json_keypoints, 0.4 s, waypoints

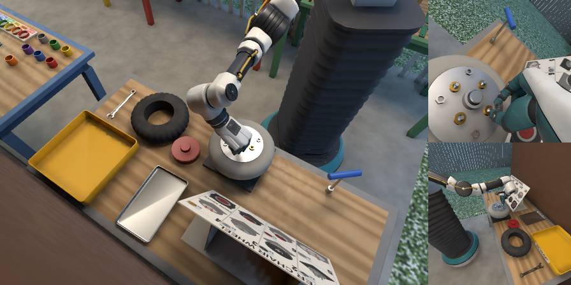R 496 -468 148, 0 0 -100, 44 90 0, 1, tips 15 36 124, 16 58 125, 7 45 63, -11 43 56, -22 41 51. Base. Camera 921 -519 887, -51 -3 -86, -3 100 -1
{"arm": {"points": [496.8, -468.5, 268.3, 491.9, -477.7, 148.3, 501.1, -458.7, 148.3], "thumb": [15.2, 35.5, 124.3], "index": [16.2, 58.2, 125.3], "middle": [6.9, 45.1, 62.9], "ring": [-10.6, 42.8, 55.9], "little": [-21.9, 41.4, 51.0]}, "base": [0.0, 0.0, 0.000]}

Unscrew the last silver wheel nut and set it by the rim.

{"arm": {"points": [495.3, -468.6, 270.0, 490.4, -477.2, 150.0, 499.1, -459.2, 150.0], "thumb": [16.1, 48.9, 120.4], "index": [18.1, 45.9, 121.0], "middle": [6.9, 45.2, 62.9], "ring": [-10.8, 43.1, 55.4], "little": [-21.5, 41.4, 51.1]}, "base": [0.1, 0.4, 0.000]}
